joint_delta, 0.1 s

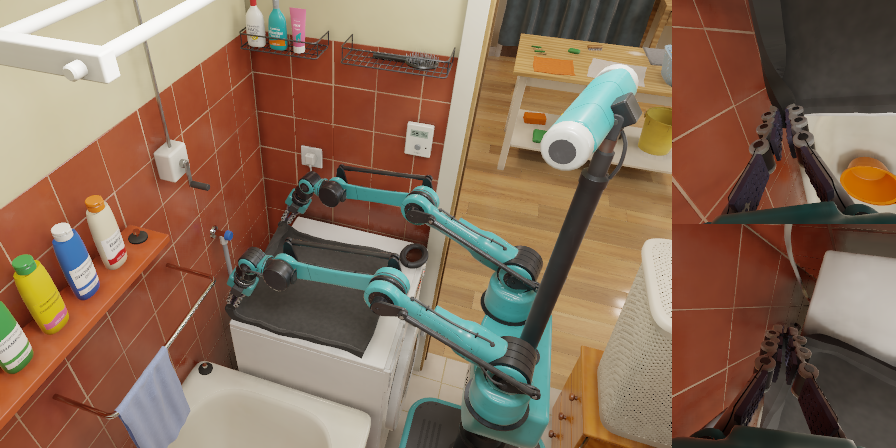R joints 12 73 103 0 62 78, 890 -368 67, 46 -10 -88, -89 -2 -46, 4. L joints -7 72 102 0 66 -83, 885 81 67, 40 -4 -92, -92 -1 -40, 5. Torso joints 166. Camera 204 1028 1350, 25 -72 -64, -94 -33 1

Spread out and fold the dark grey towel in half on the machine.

R501440455498565499496 L501438458500579499502
